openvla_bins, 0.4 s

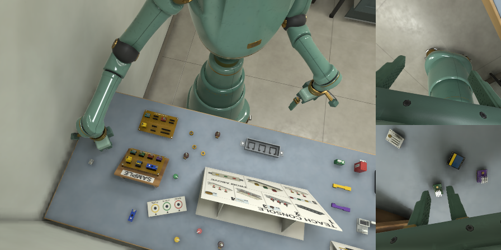R -336 74 1087, 0 35 94, -41 -85 32, 29. L 502 -99 1127, 0 35 94, -91 38 -15, 110. Base. Camera 1896, 0 -35 -94

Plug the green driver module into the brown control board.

128 132 137 128 129 130 66 128 128 128 128 128 128 255 128 128 128
